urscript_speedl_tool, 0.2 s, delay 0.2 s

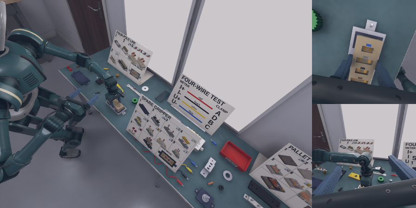R -303 625 488, 42 7 91, 90 -18 -40, 110. L -214 912 632, 5 99 -11, -68 -5 -73, 52. Base. Camera 953, 7 81 58, 100 -9 0

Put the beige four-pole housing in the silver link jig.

speedl(in_tool([0.000, 0.000, 0.000, 0.00, 0.00, 0.00]), a=5) # right
rq_move(0) # right
speedl(in_tool([-0.001, -0.001, 0.015, 0.00, 0.00, 0.00]), a=5) # left
rq_move(158) # left
set_base([0.000, 0.000, 0.00])
